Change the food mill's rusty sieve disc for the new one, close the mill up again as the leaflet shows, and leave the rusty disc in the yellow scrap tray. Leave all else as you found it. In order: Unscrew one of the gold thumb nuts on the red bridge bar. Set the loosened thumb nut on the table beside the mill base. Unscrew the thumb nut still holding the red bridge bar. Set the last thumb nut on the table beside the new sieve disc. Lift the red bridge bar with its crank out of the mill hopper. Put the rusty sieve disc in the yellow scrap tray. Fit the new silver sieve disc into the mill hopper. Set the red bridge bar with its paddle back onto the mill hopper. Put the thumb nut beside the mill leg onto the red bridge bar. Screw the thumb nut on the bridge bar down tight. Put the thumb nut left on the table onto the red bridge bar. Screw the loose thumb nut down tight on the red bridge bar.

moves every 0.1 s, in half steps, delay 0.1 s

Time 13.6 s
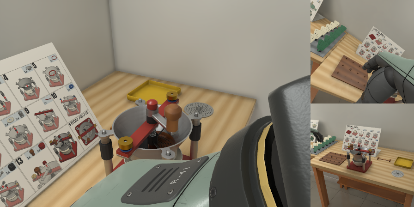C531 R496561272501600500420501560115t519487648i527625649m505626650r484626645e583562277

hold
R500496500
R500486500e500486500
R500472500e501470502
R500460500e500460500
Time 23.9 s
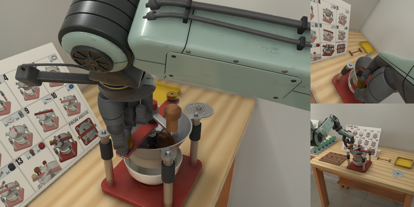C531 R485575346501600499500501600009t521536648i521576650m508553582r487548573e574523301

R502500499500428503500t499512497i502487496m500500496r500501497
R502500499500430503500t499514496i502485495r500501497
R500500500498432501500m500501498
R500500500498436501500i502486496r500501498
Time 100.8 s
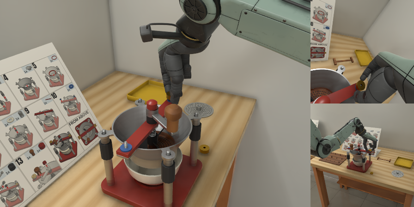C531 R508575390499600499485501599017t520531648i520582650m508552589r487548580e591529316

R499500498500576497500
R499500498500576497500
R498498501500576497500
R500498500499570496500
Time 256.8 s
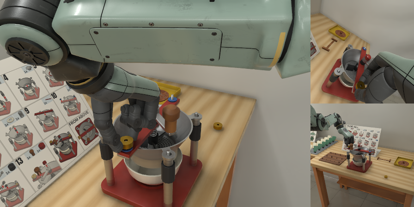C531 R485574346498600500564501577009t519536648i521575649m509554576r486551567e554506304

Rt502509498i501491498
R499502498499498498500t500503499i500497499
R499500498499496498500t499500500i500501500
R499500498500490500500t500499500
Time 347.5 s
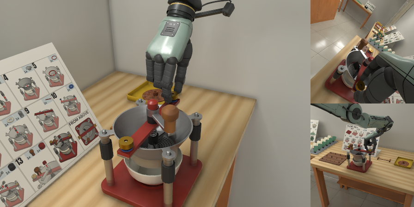C531 R509574391500600501450501413016t519532649i521582650m508552589r487548580e572490358

R500500500500504500500t500505500i500496500
R500500500500510500500t500500499i500496500
R499502498500520500500t500503499i500497499
R499502498500528500500t501509498i501492498m500500498r500501498
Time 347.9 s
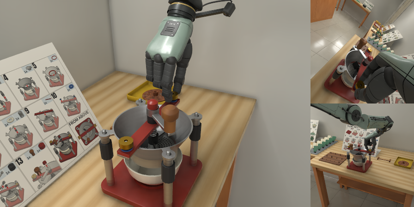C531 R509574391500600501447501416010t519536649i521578650m508552589r487548580e574494356

R502500499500536500500t502515496i502488496m500500496r500500496
R502500499500544500500t502516495i502487496
R502500499500550500500t503516495i502487496m500500496r500500496
R500500500500554500500m500500496r500500497
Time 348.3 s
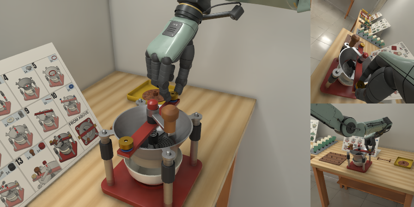C531 R509574391501600501426501433007t518538648i521576649m508552586r487548576e582507349

R500500500500562500500m500500496r500500497
R502500499501570502500m500500496r500501497
R502500499501572502500
R499502498500570500500t503515496m500500496r500501497
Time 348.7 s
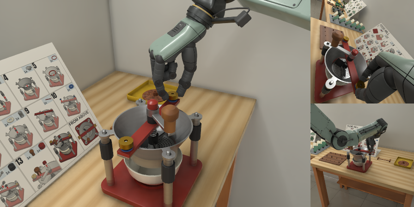C531 R509575391501600500403501475007t518538648i521576650m508552581r487549572e591520337

R499502498500568500500
R500500500503566500500t504515496m500501497r500501497
R499500498503564500500
R499500498502562499500
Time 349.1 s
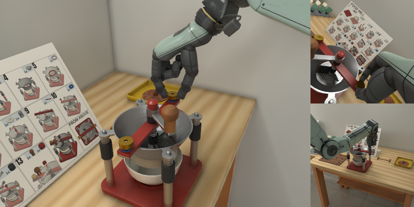C531 R509575391501600499404501527007t518538648i521577650m508553577r487550569e597528325

R500502500502560499500m500501499r500502499
R500502500502558499500
R500500500502558499500
R500502500502560499500
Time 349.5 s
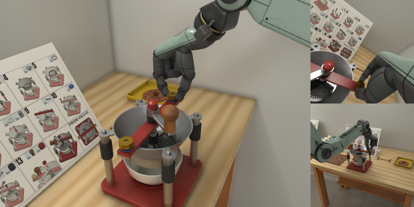C531 R509575391500600499426501568008t519538648i521577650m508554576r487552567e598531318

R500502500502562499500
R500502500502562499500
R498502501500564497500
R498502501499568498500
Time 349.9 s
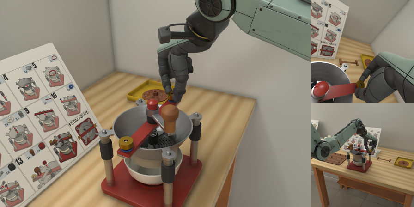C531 R509575390499600499465500594008t520538648i521577650m508554576r487552567e594530315

R498502501500570500500
R498500501500572497500
R500500503500574497500
R500502503499574498500
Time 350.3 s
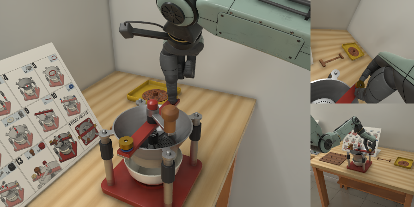C531 R509575390499600499518501598008t520538648i521576649m508554576r487552567e582525317

R500500503499572498500
R501500502499564498500
R501502502499556498500
R501502502499538498500
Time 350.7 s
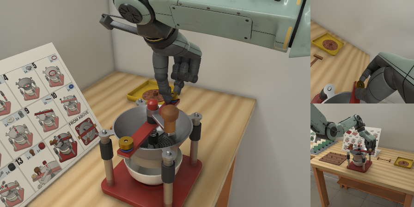C531 R508575390499600500566501575008t519538648i521576649m508554575r487552567e568513324

hold
hold
hold
hold
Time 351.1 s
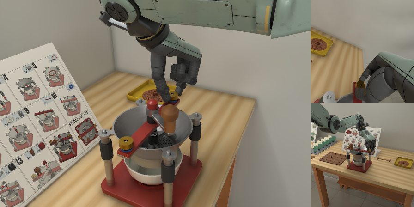C531 R508575390499600500578500563008t519538648i521576649m508554575r487552567e562506327

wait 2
Rt502512497i501490498
Rt501504499i500497499
R501500502497496500500t500499500i500501500
R501500502497488500500
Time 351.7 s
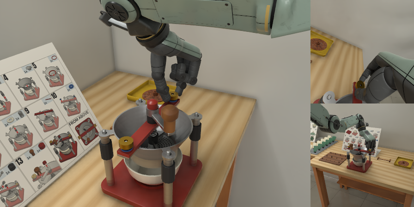C531 R508575390499600500578500563010t519537649i521576650m508554575r487552567e562506327

R501502502500474500500i500501500
R503502500500460500500t500500499i500501500
R502502499500446500500t500498500i499503500
R502502499500434500500t500497500i500503500
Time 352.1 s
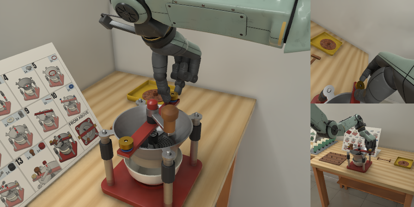C531 R508575390500600499561501580013t520534649i521578650m508554575r487552567e568512324

R502502499501428502500
R500500500500424503500t500498500i500501500m500499502r500499502
R500500500498424501500t500498500m500499507r500498506
R500500500501426502500i499501500
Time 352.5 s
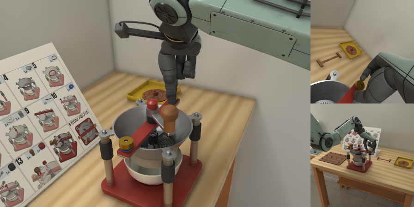C531 R509575390500600499509501600016t519532649i521581650m508554577r487552568e582524318

R500502500501430502500m500500507r500499506
R500500500500434503500m500500503r500499506
R500500500500436503500m500500503r500499505
R500500500500438503500m500500503r500499504
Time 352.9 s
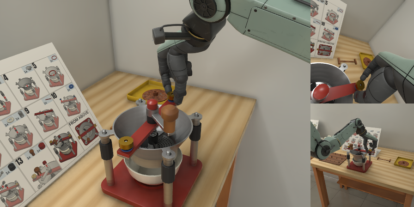C531 R509575390501600499458501591018t519531649i520582650m508553584r487549577e593530316

R498500501498440501500
R498500501498440501500m500500503
R500500500498438501500m500500503
R500500500498440501500
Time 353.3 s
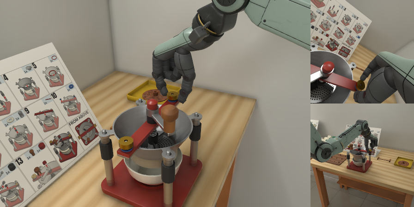C531 R509575390502600500422501562018t519530649i520582650m508553587r487549579e598531318

R498498501498440501500
R498498501498438501500
R498500501498436501500
R498500501498432501500
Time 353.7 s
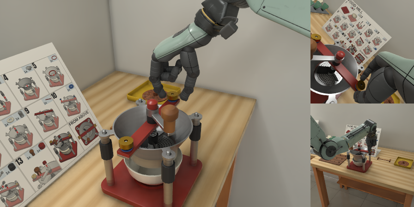C531 R509575391502600501402501520018t519530649i520582650m508553589r487549579e597529325

R500498503498430501500
R501498502497430500500
R500498500497430500500
R498496501497432500500
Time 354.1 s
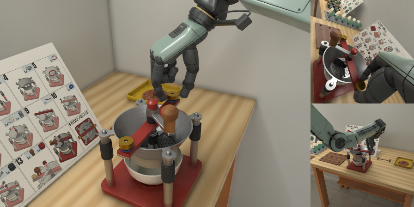C531 R509575391501600501406502467018t519530649i520582650m508553589r487549580e591521337

R498496501498442501500
R500498500498450501500
R502498499499454498500
R500498500499462498500
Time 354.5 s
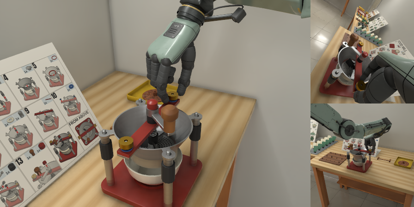C531 R509575391500600501428501430018t519530649i520582650m508553589r487549580e582508348

R498498501499470498500
R499498498500476500500
R499498498500478500500
R502500499500484500500
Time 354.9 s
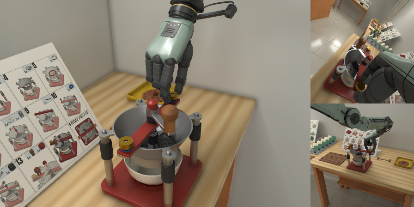C531 R509575391500600501446501416018t519530649i520582650m508553589r487549580e575496355

hold
hold
Rt500501500i500501500
Rt500504500i500498500
Rt500505500i500497500
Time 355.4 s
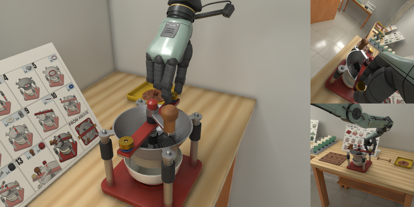C531 R509575391500600501450501413017t519531649i520582650m508553589r487549580e572490358

R498500501500502500500t500505500
R498500501500506500500t500504500i500497500
R500500500500510500500t500499500i501497501
R502500499500518500500i501496501
